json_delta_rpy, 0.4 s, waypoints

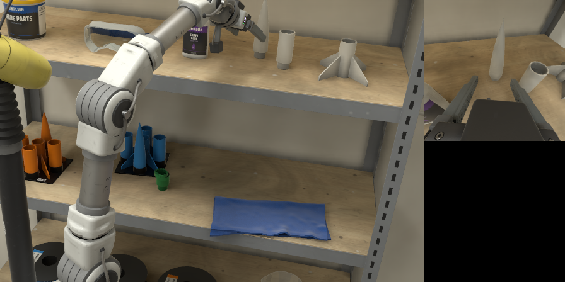R 549 218 502, 77 37 -53, 43 -90 0, 66. Camera -306 -872 930, 51 72 -47, 83 -55 6

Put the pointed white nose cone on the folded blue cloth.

{"arm": {"position": {"x": 71.5, "y": 30.3, "z": -27.8}, "rotation": {"roll": -0.5, "pitch": 0.2, "yaw": -0.5}}}
